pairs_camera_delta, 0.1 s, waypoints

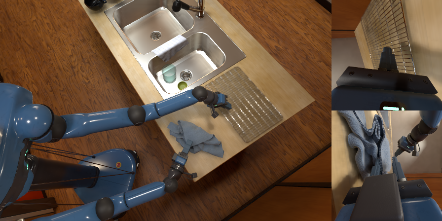R 120 171 1064, 45 -79 42, 0 -47 -88, 30. L 337 -22 1107, 79 25 56, -61 22 76, 0. Camera 2061, -8 -33 -94

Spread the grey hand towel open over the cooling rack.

R: position x=+0 y=+0 z=+0 rotation rx=+0.0 ry=-0.2 rz=+0.3 grip=-30 | L: position x=+0 y=+1 z=+0 rotation rx=-0.1 ry=-0.2 rz=-0.2 grip=+1
